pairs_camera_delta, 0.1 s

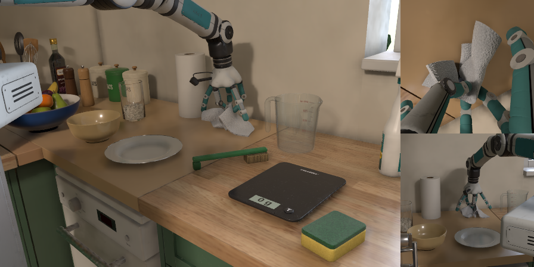R 94 -77 1208, 15 90 41, 71 -38 59, 9, tips 0 -2 143, 89 -29 145, 9 16 146, -12 13 143, -100 -32 140. Camera 390, -5 -94 -32

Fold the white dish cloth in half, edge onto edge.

position x=-6 y=-33 z=-16 rotation rx=-0.3 ry=-0.1 rz=+0.2 grip=+2 thumb thumb_x=+0 thumb_y=+26 thumb_z=-23 index index_x=+0 index_y=+0 index_z=+0 middle middle_x=-17 middle_y=-25 middle_z=-20 ring ring_x=+15 ring_y=-17 ring_z=-15 little little_x=+0 little_y=+0 little_z=+0
